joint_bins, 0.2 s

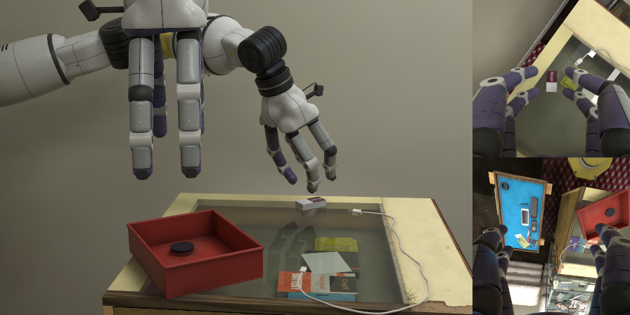R joints 0 120 23 103 -55 102 126, 487 -640 316, 0 0 -100, 22 97 0, 202, tips 30 -117 235, 29 116 235, -29 116 235, -29 -116 235. L joints 106 -8 -103 54 -91 81 -16, 902 -106 84, 38 9 -92, 22 -97 0, 61, tips 30 43 235, 29 -43 235, -29 -43 235, -29 43 235. Torso joints 530. Camera 359 -1483 505, 24 94 -25, 97 -26 -2

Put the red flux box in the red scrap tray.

128 128 128 128 128 128 128 255 128 128 128 128 128 128 128 128 128 128 128 128 122 125 126 121 126 123 123 65 128 124 128 128 132 128 128 133 128 128 123 128 128
